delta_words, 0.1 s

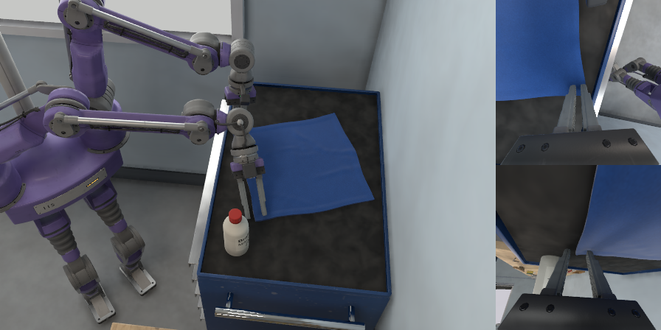R 15 1118 709, 17 71 -68, 98 -2 22, 32. L -32 1117 994, -5 97 -23, -97 -11 -23, 9. Camera 1134, 0 79 61, 100 0 0

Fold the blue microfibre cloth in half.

R right 1 down 7 tipaway 1 tipleft 1 close 1 L right 4 down 2 away 1 tipaway 1 open 23
